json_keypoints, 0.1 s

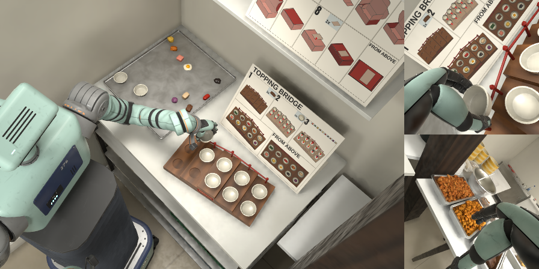R 390 -210 284, 0 0 -100, 100 0 0, 81, tips 13 -10 103, 18 89 104, 3 89 105. L 336 438 113, 0 1 -100, -52 -85 0, 46, tips 13 -11 105, 18 -70 105, 3 -70 105. Base. Camera 590 -222 1448, -18 44 -88, 90 44 3
{"right": {"points": [390.0, -209.9, 403.9, 339.5, -210.0, 284.0, 440.1, -210.0, 283.8], "thumb": [12.6, -10.3, 103.3], "index": [17.8, 89.0, 104.3], "middle": [3.4, 89.5, 105.3]}, "left": {"points": [336.6, 436.9, 232.9, 318.9, 409.2, 112.8, 353.4, 465.9, 113.0], "thumb": [13.0, -10.8, 104.6], "index": [18.0, -69.8, 105.3], "middle": [3.1, -69.8, 105.3]}, "base": [0.0, 0.0, 0.000]}

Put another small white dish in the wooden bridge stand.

{"right": {"points": [390.0, -209.8, 403.7, 339.5, -209.9, 283.8, 440.1, -209.9, 283.6]}, "left": {"points": [350.4, 398.8, 233.1, 335.5, 378.2, 113.0, 366.0, 419.8, 113.2], "thumb": [13.6, -21.3, 103.7], "index": [17.7, -64.5, 105.1], "middle": [4.0, -65.4, 105.0]}}
